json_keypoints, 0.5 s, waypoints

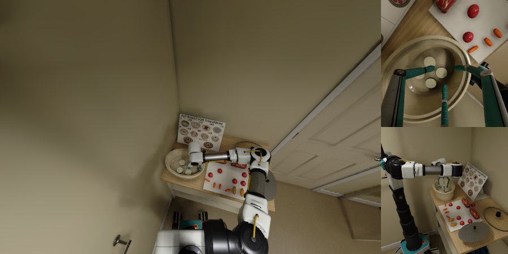R 469 -28 141, 1 0 -100, -100 2 -1, 58, tips 0 -36 200, 31 18 200, -31 18 199. Base. Camera 51 -5 1196, 61 0 -79, 0 -100 0
{"arm": {"points": [468.0, -27.7, 261.1, 508.1, -28.3, 141.5, 429.9, -26.9, 140.8], "thumb": [0.0, -35.6, 199.6], "index": [30.5, 18.1, 199.5], "middle": [-30.5, 18.1, 199.3]}, "base": [0.0, 0.0, 0.000]}

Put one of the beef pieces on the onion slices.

{"arm": {"points": [487.3, -208.1, 292.4, 526.5, -214.3, 172.6, 448.8, -203.9, 172.3], "thumb": [0.0, -34.9, 199.6], "index": [30.3, 18.2, 199.7], "middle": [-30.0, 18.0, 199.6]}}
